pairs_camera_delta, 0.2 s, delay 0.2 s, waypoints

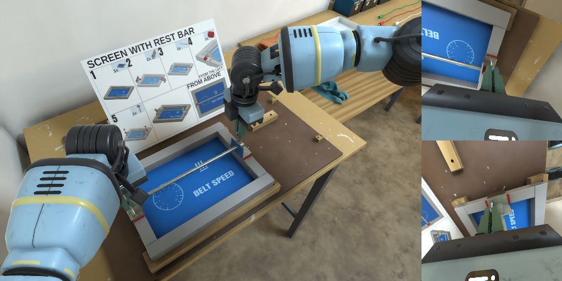R 82 -24 728, 2 64 77, 50 66 -56, 4. L -186 141 594, 1 64 77, -81 46 -37, 3. Base. Camera 1532, -2 -64 -77

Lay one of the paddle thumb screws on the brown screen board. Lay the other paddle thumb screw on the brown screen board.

R: position x=-1 y=+0 z=-1 rotation rx=-0.7 ry=-30.9 rz=-37.3 grip=-4 | L: position x=+0 y=+0 z=+0 rotation rx=-0.7 ry=-31.0 rz=-37.4 grip=-3 | base forward=+0 left=+0 turn_left=+0.0
